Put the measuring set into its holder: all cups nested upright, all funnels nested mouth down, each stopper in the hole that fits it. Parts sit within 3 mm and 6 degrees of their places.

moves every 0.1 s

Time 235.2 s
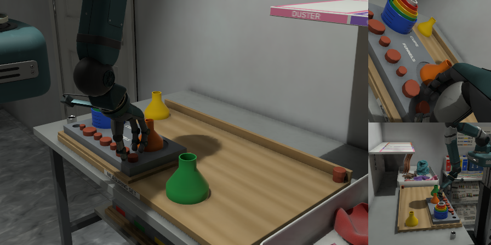C522 R473599455503600500546498589036t515522624i522572625m504572625e471460444

R499490498
R500495499
hold
hold
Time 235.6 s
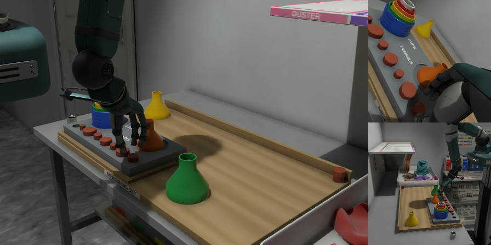C522 R473596454503600500546499589036t515522624i522572625m504572625e470457443

hold
R500495501t500494500i500506500m500506500
R501489503
R501483504
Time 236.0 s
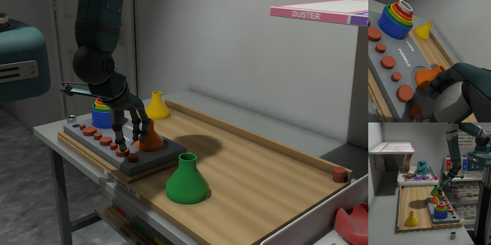C522 R473593455503600500546498589045t515517624i522577625m504577626e469455442

R501479506500499500500
R502476512
R504476518500499500500
R505484526500498501500
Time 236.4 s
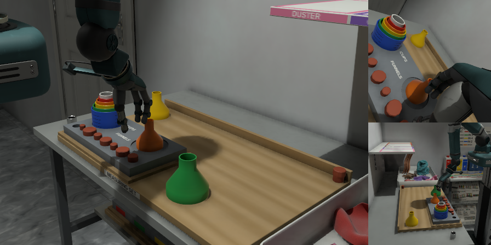C522 R475583461503600500544498590047t515516624i522578625m504578626e465444437

R506493532500498501500
R507497534500498500500
R508498533500498500500
R508498534500498500500
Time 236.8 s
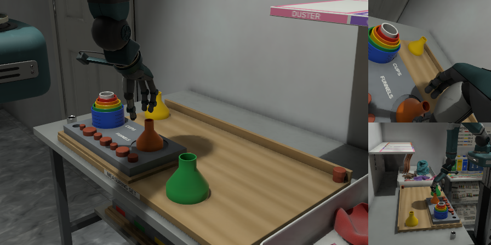C522 R478582476502600500541499591047t515516624i522578625m504578626e462442437

R507498535
R507499535500499501500
R507500534500499501500
R506499534
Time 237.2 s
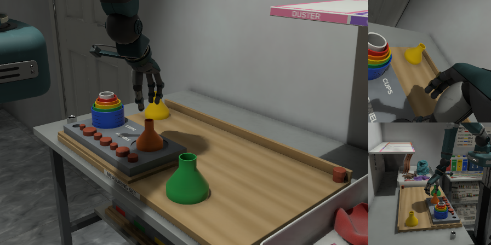C522 R480582491501600500540500592047t515516624i522578625m504578626e461444439

R505499535501498500500
R504500535501498500500
R503501534500498500500
R502503534500498500500
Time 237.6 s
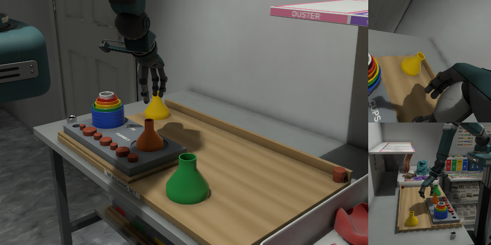C522 R482582505500600500537500593047t515516624i522578625m504578626e460449443

R501503535501498500500
R499503533501498500500
R498502532500498500500
R499502533500498500500
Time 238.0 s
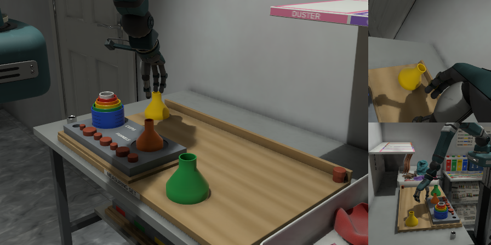C522 R481584521500600500534500594047t515516624i522578625m504578626e459456447

R499502534501498500500
R500502535501498500500
R500502535500498500500
R499502534500498500500
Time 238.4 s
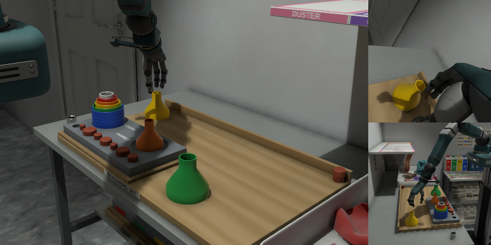C522 R481585536500600499531501595047t515516624i522578625m504578626e457465452

R499504534501498500500
R499510529501498499500
R499516522
R499518514501499500500
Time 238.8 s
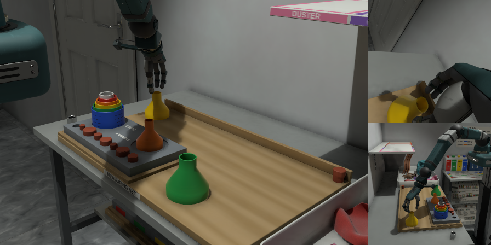C522 R481590548500600500528500596047t515516624i522578625m504578626e456477456

R499517506
R499513501
R500510500
R500506500
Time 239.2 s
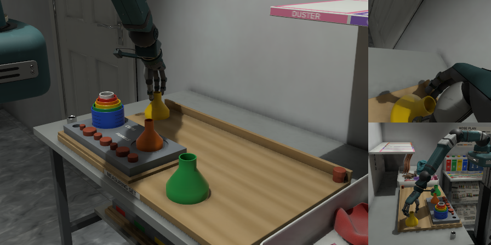C522 R480595549500600500528500596047t515516624i522578625m504578626e456484457

hold
hold
hold
Rt500506500i500495500m500495500
hold
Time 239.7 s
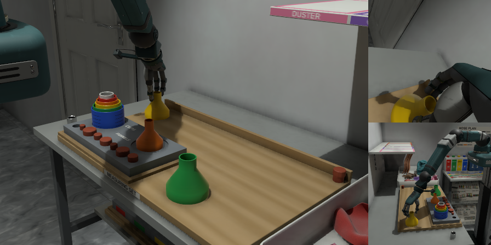C522 R480595549500600500528500596042t515518624i522575625m504576626e456484457

Rt500506500i500495500m500495500
Rt500504500i500495500m500494500
Rt500504500i500495500m500495500
Rt500504500i500495500m500494500
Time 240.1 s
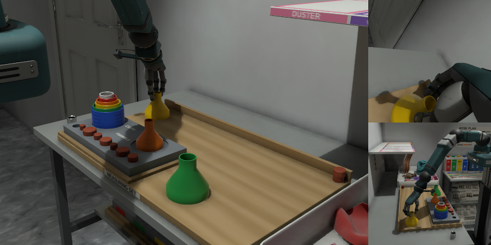C522 R480595549500600500528500596030t515524624i521569625m504569626e456484457

Rt500504500i500495500m500494500
Rt500504500i500495500m500494500
Rt500499500i500495500m500499500
Rt500499500i500495500
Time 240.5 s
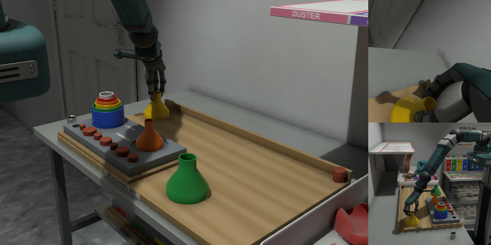C522 R480595549500600500528500596025t515525625i522563626m504566626e456484457

Ri500494500
Rt500504499i500499499m500498499
Rt501509499i499498499m500496499
Rt501509498
